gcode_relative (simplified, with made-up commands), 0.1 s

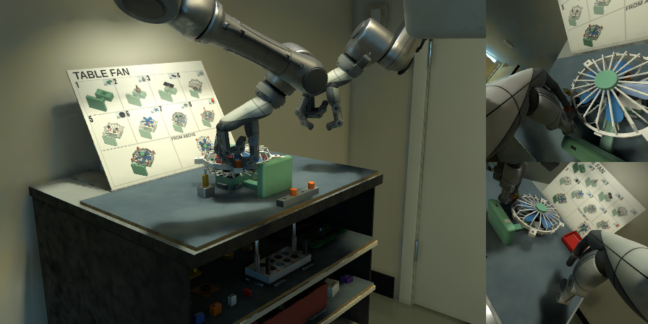R 563 -232 118, 0 0 -100, 84 54 0, 16, tips 16 28 122, 18 73 124, 7 47 80, -11 44 71. L 555 27 76, 0 0 -100, -61 -79 -1, 0, tips 18 -39 122, 19 -63 124, 7 -47 77, -11 -44 68. Camera -245 675 346, 75 -62 -25, -64 -77 -2

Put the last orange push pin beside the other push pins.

T1 G91 G1 X0.0 Y0.0 Z0.0 A0.0 B0.0 C0.0 S15.8
T2 G91 G1 X-0.1 Y0.1 Z1.0 A0.0 B0.0 C0.0 S0.0
T2 M100 (middle) 0.0 0.0 -1.4
T2 M100 (ring) 0.0 0.0 -1.3
